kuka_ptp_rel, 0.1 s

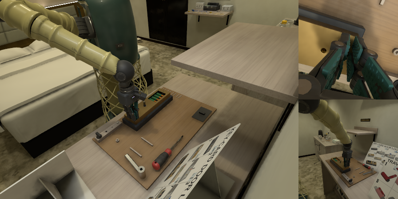R joints 122 30 43 107 -68 -56 34, 716 -129 84, 0 1 -100, 41 -91 -1, 8. Torso joints 605. Base. Camera 1304 -265 620, -74 29 -61, 42 90 -9

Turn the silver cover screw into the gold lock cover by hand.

PTP_REL {A1 1.02, A2 -0.74, A3 -1.60, A4 -0.03, A5 1.36, A6 1.17, A7 11.10}
GRIP(0.0)
SET_torso({t1 -0.9})
